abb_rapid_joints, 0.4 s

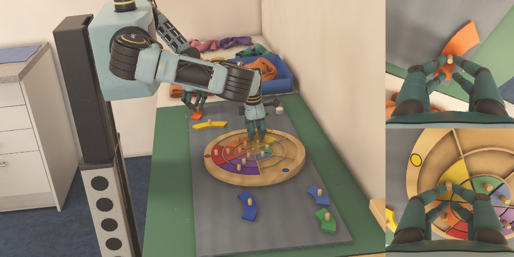R joints 71 6 -103 79 -109 67 -15, 423 60 63, 5 8 -100, 8 -99 -8, 9, tips 19 -13 131, 19 12 131, -19 8 130, -19 -10 130. L joints 59 102 -112 124 -120 45 -117, 223 420 37, 0 0 -100, -87 -49 0, 11, tips 19 13 131, 19 -13 132, -19 -14 131, -19 13 131. Torso joints 792. Base. Camera 218 -1324 812, -1 89 -45, 99 -4 -10
T_ROB_R: MoveAbsJ [70.6,5.5,-103.0,79.2,-109.0,67.4,-15.3], vmax, fine, tool0;
T_ROB_R: g_MoveTo 8.8;
T_ROB_R: Set_thumb [18.5,-13.4,131.2];
T_ROB_R: Set_index [18.6,11.6,131.5];
T_ROB_R: Set_middle [-18.6,8.3,130.5];
T_ROB_R: Set_ring [-18.6,-10.1,130.5];
T_ROB_L: MoveAbsJ [59.3,101.6,-112.3,123.6,-120.3,44.6,-116.8], vmax, fine, tool0;
T_ROB_L: g_MoveTo 10.6;
T_ROB_L: Set_thumb [18.7,13.4,131.3];
T_ROB_L: Set_index [18.6,-13.4,131.5];
T_ROB_L: Set_middle [-18.6,-14.3,130.7];
T_ROB_L: Set_ring [-18.6,13.2,130.9];
Set_torso [791.7];
Set_base [0.0,0.0,0.0];

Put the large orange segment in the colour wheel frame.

T_ROB_R: MoveAbsJ [70.3,-0.3,-102.9,70.6,-105.1,72.3,-18.9], vmax, fine, tool0;
T_ROB_R: g_MoveTo 6.2;
T_ROB_R: Set_thumb [18.5,-11.9,130.8];
T_ROB_R: Set_index [18.6,10.6,131.0];
T_ROB_R: Set_middle [-18.6,9.3,130.4];
T_ROB_R: Set_ring [-18.6,-9.9,130.6];
T_ROB_L: MoveAbsJ [59.7,104.1,-110.6,126.1,-119.1,46.6,-118.1], vmax, fine, tool0;
T_ROB_L: g_MoveTo 0.0;
T_ROB_L: Set_thumb [18.7,3.2,127.2];
T_ROB_L: Set_index [18.6,2.3,124.9];
T_ROB_L: Set_middle [-18.6,-0.1,125.2];
T_ROB_L: Set_ring [-18.6,-1.0,125.3];
Set_base [-0.1,-0.1,0.0];
